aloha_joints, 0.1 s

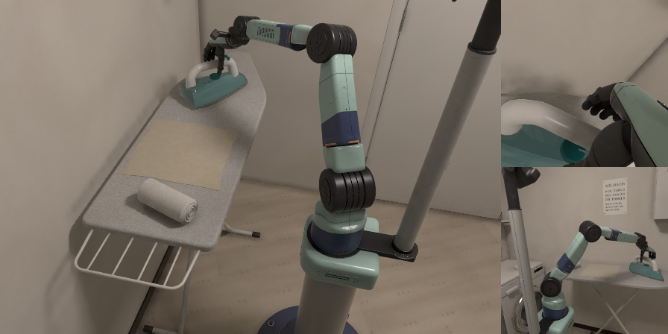R joints 65 39 25 68 -2 32 -2, 535 -523 1006, 24 5 -97, 70 -70 14, 78, tips 15 0 125, 21 93 126, 4 94 125, -12 94 122, -28 95 107. Camera 115 879 1762, 14 -75 -65, -98 -21 3
[1.136, 0.679, 0.428, 1.179, -0.032, 0.550, -0.043, 0.81, 0.015, 0.000, 0.125, 0.021, 0.093, 0.126, 0.004, 0.094, 0.125, -0.012, 0.094, 0.122, -0.028, 0.095, 0.107]

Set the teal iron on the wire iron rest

[1.133, 0.686, 0.425, 1.184, -0.033, 0.535, -0.042, 0.82, 0.015, 0.000, 0.125, 0.021, 0.093, 0.126, 0.004, 0.094, 0.125, -0.013, 0.095, 0.122, -0.028, 0.096, 0.107]
